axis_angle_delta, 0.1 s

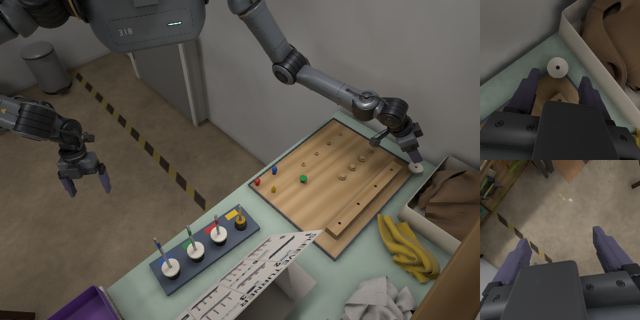R 303 -301 868, 25 -5 -97, -18 -98 0, 94. L 471 732 857, 23 57 -79, 93 -37 -1, 61. Base. Camera 941 -3 1632, -61 17 -77, 30 95 -2

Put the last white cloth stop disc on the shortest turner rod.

right position: 0.0 0.0 0.0
left position: -0.2 0.0 -1.7; rotation: 0.54 -0.83 -0.12 0.1; gripper: 6.0
base: 0.0 0.0 0.0
